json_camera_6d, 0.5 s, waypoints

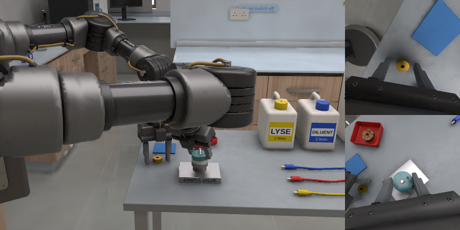R 79 106 1022, 27 64 72, 86 18 -48, 46. L -47 136 1117, 0 94 35, 95 -11 30, 58. Camera 537, 0 -94 -35
{"right": {"position": [0.079, 0.106, 1.022], "rotation": [0.436, -0.751, 0.495, 0.857, 0.179, -0.483], "gripper": 0.046}, "left": {"position": [-0.047, 0.136, 1.117], "rotation": [-0.325, -0.331, 0.886, 0.946, -0.114, 0.304], "gripper": 0.058}}

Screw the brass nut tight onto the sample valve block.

{"right": {"position": [0.079, 0.108, 1.022], "rotation": [0.441, -0.748, 0.497, 0.857, 0.186, -0.480], "gripper": 0.060}, "left": {"position": [-0.048, 0.136, 1.117], "rotation": [-0.325, -0.331, 0.886, 0.946, -0.114, 0.304], "gripper": 0.000}}
